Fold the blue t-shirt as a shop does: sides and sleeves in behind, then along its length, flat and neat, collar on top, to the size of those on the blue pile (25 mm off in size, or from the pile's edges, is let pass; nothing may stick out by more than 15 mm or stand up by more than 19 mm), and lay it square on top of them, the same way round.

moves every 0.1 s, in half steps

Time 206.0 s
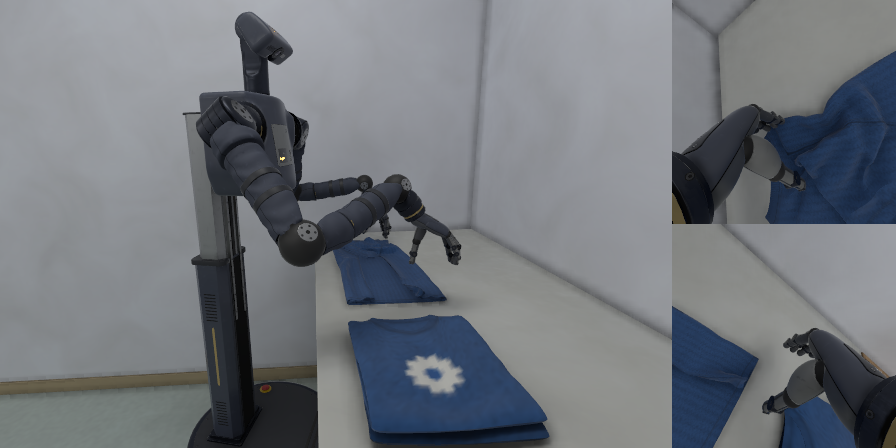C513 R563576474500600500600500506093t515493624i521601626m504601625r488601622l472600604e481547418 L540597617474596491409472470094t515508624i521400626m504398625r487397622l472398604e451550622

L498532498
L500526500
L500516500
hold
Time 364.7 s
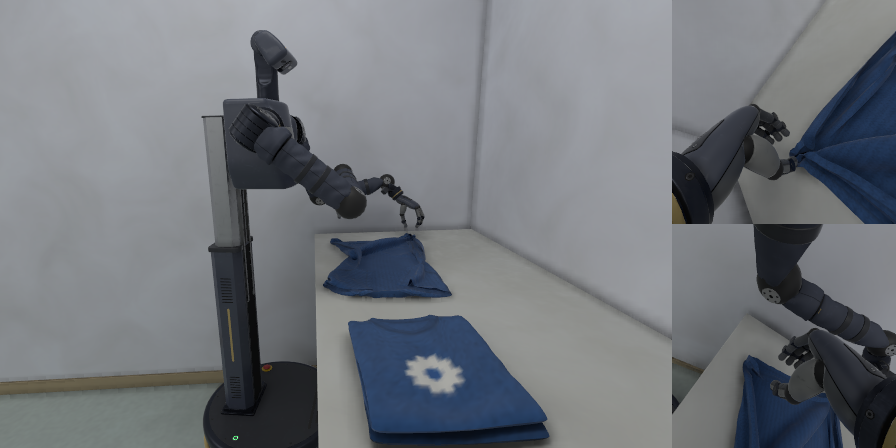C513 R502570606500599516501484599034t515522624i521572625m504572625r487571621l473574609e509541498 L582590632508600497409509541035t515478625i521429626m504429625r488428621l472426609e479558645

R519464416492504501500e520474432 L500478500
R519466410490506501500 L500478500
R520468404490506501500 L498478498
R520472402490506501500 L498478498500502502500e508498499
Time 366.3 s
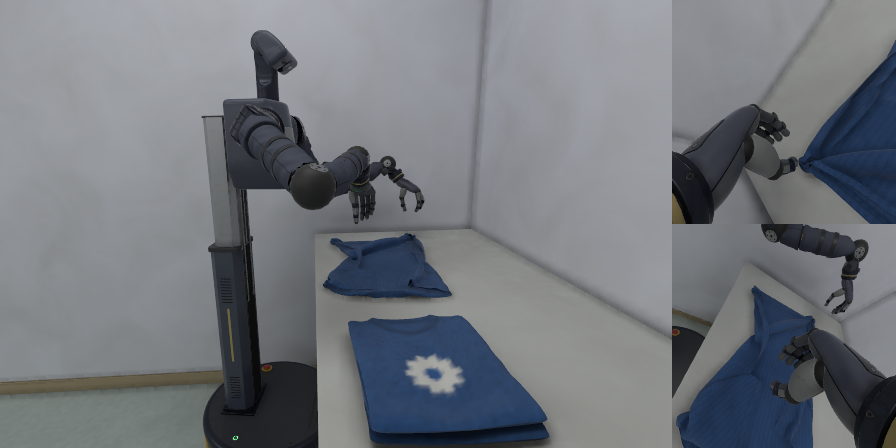C513 R516559529500600501521499598034t515522624i521572625m504572625r487571621l473574609e487521430 L580572628504600498410504543035t515478625i521429626m504429625r488428621l472426609e484554648

R513500419498508500500 L495480488
R513500421498506502500 L493480487502500502500
R514500423500506502500 L493482487
R512502425500508500500 L495484486500502502500
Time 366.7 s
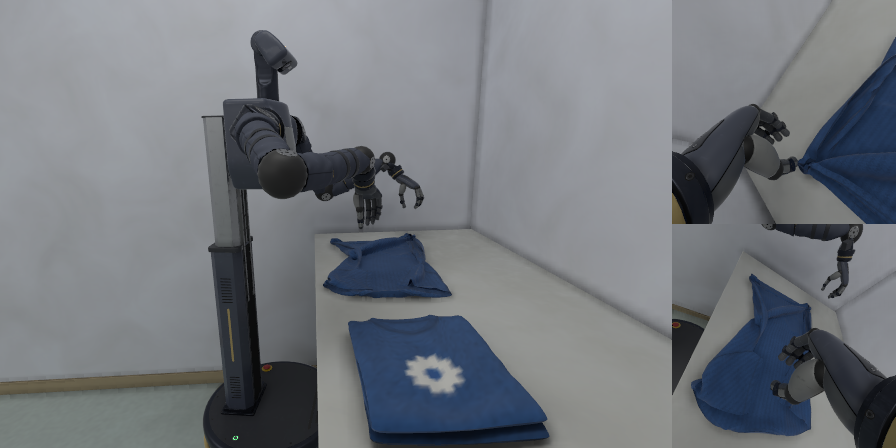C513 R519559509500600500526500596034t515522624i521572625m504572625r487571621l473574609e473513420 L578567625503600499410503543035t515478625i521429626m504429625r488428621l472426609e485553648

R510500427500506500500 L495484488500502502500
R510500429500506500500 L493484489
R510500431500506500500 L493484489
R509500435498506500500 L495484488500500502500
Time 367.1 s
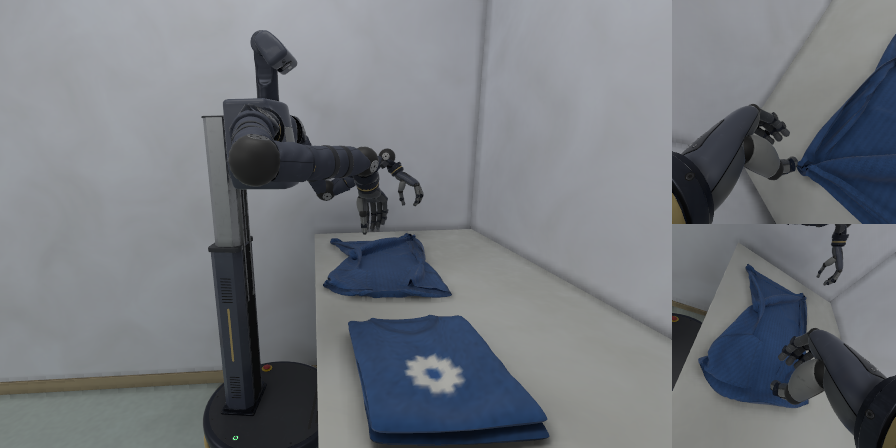C513 R521559494500600501531499595034t515522624i521572625m504572625r487571621l473574609e461506415 L577564623502600499410502544035t515478625i521429626m504429625r488428621l472426609e487553648

R509500437498506500500 L495486488
R509500441500504500500 L495488488
R507500443500504500500 L495490488500502502500
R506500447500504500500 L495488488
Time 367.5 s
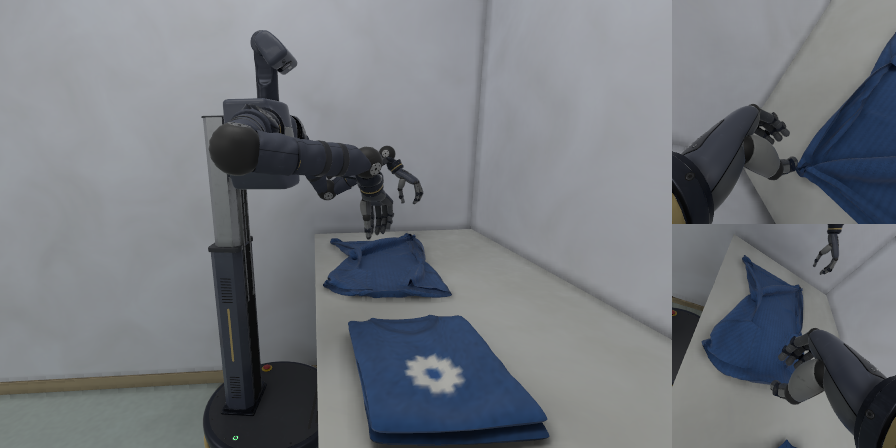C513 R522559481500600500534500594034t515522624i521572625m504572625r487571621l473574609e454501412 L576561620501600500410501544035t515478625i521429626m504429625r488428621l472426609e488552648

R506500451500504500500 L495488490
R506500455500504500500 L495490490
R505500461498504500500 L495492492502500502500
R502500478 L498496496
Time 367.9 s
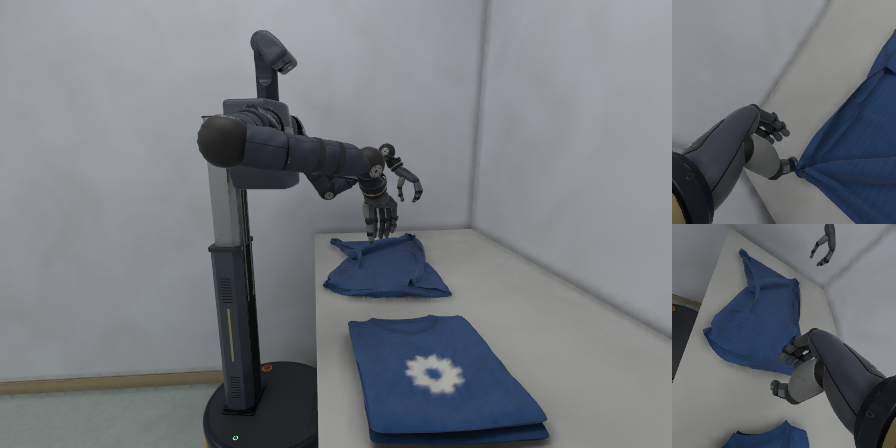C513 R523559472500600500537500593034t515522624i521572625m504572625r487571621l473574609e449497412 L575559618500600500410500545035t515478625i521429626m504429625r488428621l472426609e489552648

L500498498500500500500
R500500500 L500500500
hold
R502500500t500499500i500501500m500501500r500501500l500501500 L498500498t500501500i500499500m500499500r500499500l500499500
R512500501 L493500485500504500500
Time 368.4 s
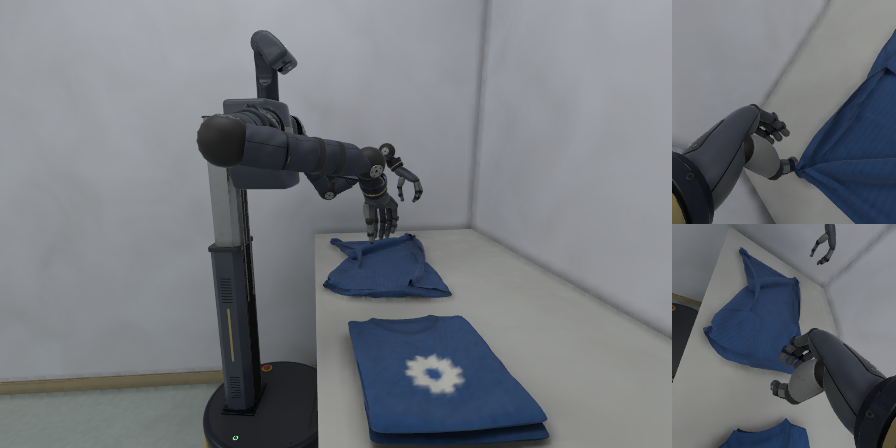C513 R524559472500600500537500593035t515522624i521572625m504572625r487572621l473574609e449497412 L575559618500600500410500545035t515478625i521428626m504428625r488428621l472426609e489552648

R524500502500498500500 L487500467500508500500
R534502503500496500500 L482502455500510500500
R538502503 L480502451500512500500
R539502505500498500500e537516509 L480502450500512500500e500512480
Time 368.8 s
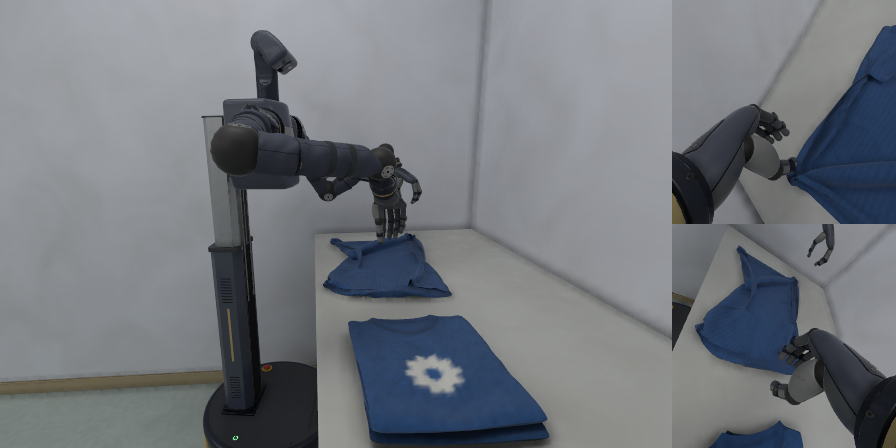C513 R530559473500600500535500594036t515522624i521573625m504573625r487572621l473574609e455502413 L571559609500600500414500551037t515479625i521428626m504428625r488427621l472425609e489553646

R541502505500496500500 L477502446500512500500
R543502506500496500500 L473502440500514500500
R545504508500496500500 L471504436500516500500
R547506508500496500500 L470504434498516500500
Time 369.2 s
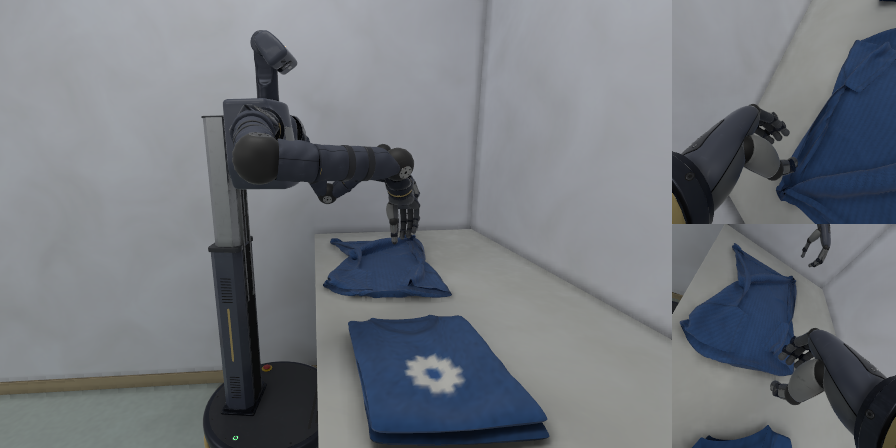C513 R539560474500600500532500595036t515522624i521573625m504573625r487572621l473574609e464506415 L565560597501600501420500560037t515479625i521428626m504428625r488427621l472425609e489556641

R547508508500496500500 L470506432498518502500
R547506508500496498500 L468506428500518502500
R547508510500494498500 L466508427500518500500
R543510512500494500500 L464508425500518500500
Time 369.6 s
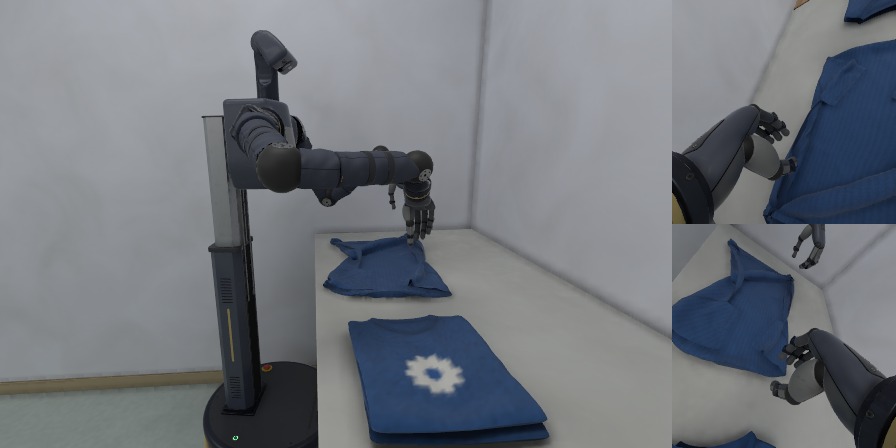C513 R548561476500600500530500596036t515522624i521573625m504573625r487572621l473574609e474511420 L559561584500600501427500568037t515479625i521428626m504428625r488427621l472425609e489558636

R541512513500496500500 L463510423500520500500e501514462
R541512513500496498500 L463510423498520500500
R539514513500494498500 L459512423498520500500
R533514513498494500500 L459512423500520500500
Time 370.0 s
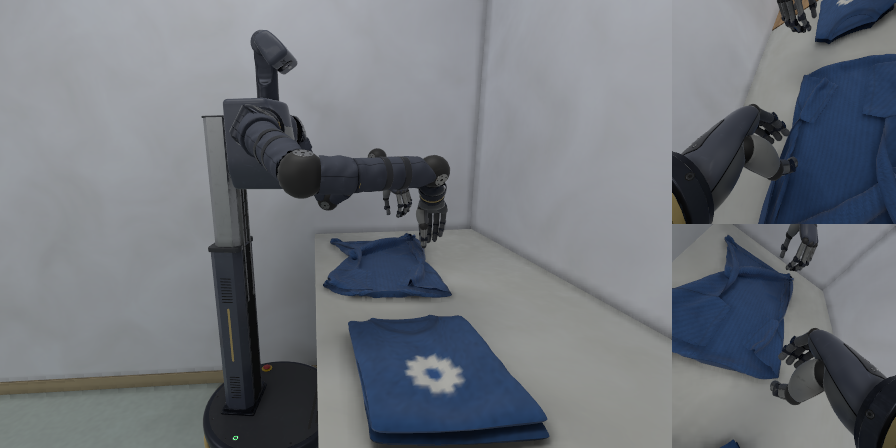C513 R559565479500600501525499597036t515522624i521573625m504573625r487572621l473574609e483514425 L550564565500600500439500579037t515479625i521428626m504428625r488427621l472425609e489561628

R529514514498494500500 L459514421500522500500
R525516514500496500500 L459514423500520500500
R521518514500496500500 L460514425500518500500
R517518515500494498500 L458516425498516500500e503504470
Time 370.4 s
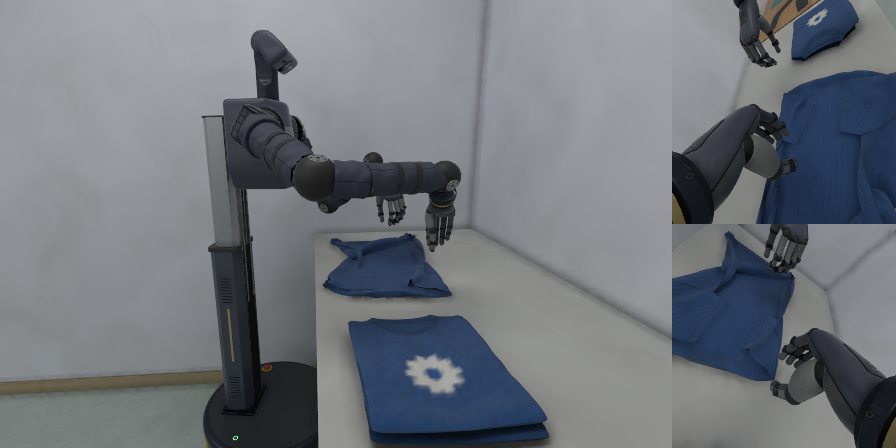C513 R564568481499600500522500598036t515522624i521573625m504573625r487572621l473574609e489517430 L541567548500600501452499588037t515479625i521428626m504428625r488427621l472425609e490563620

R513518515500494498500 L458522425498514500500e506500479
R509522517500496500500 L458526429500512500500e508500481
R508526519500496500500 L460526431500512500500e515494487
R508528519 L460530433498512500500e524488494
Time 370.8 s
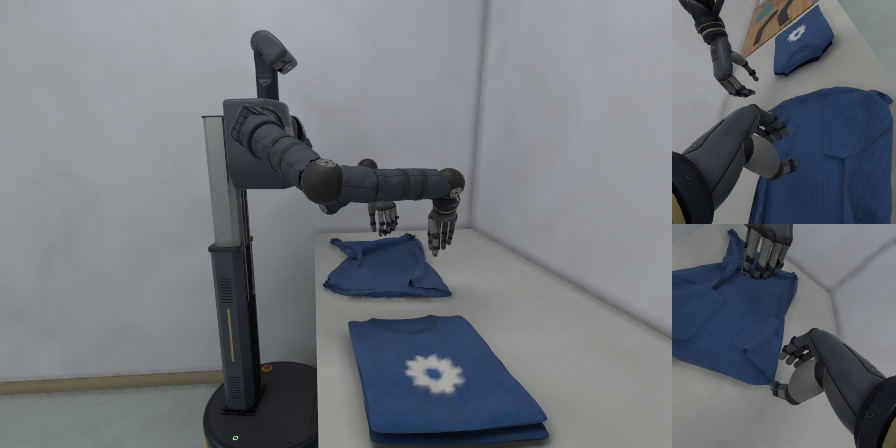C513 R567573485500600500518500598036t515522624i521573625m504573625r487572621l473574609e493519434 L532572532500600501461499592037t515479625i521428626m504428625r488427621l472425609e492562616

R508530521500496500500 L461534437498512500500e515494489
R506534524 L463536441498510500500e500504474
R506534524500498500500 L463536443498510500500
R504534522500496498500e511510517 L463536445500510500500
